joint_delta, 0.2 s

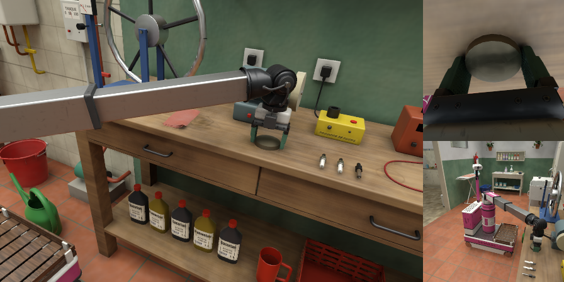R joints 51 98 299 347 0 -98 -55, 673 -919 15, 0 0 -100, 7 -100 0, 78. Camera -45 -1042 379, 81 35 -48, 43 -90 7

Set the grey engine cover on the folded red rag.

R500500500500501499500491
